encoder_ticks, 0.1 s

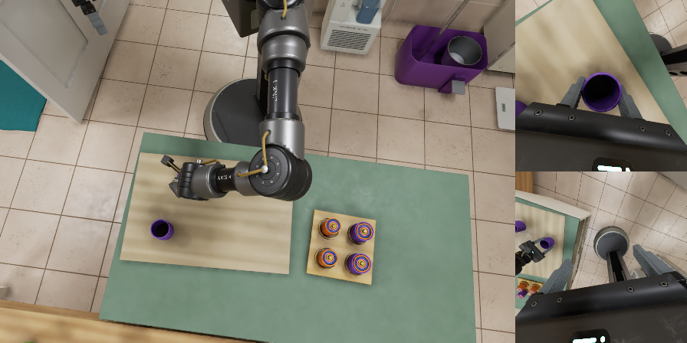R joints 135 -9 -108 86 -67 46 -172, 453 59 427, 0 0 -100, 0 -100 0, 110. L joints 85 69 -122 104 -38 6 -135, 422 407 46, 9 -38 -92, -97 -23 0, 56. Torso joints 875. Camera 363 748 1101, -14 -25 -96, -91 41 3
3579,1944,819,3026,1289,2567,86,110,3017,2833,657,3232,1617,2120,515,56,875

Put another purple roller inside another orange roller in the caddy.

3579,1944,819,3026,1289,2567,86,110,3024,2836,659,3237,1609,2120,518,47,875
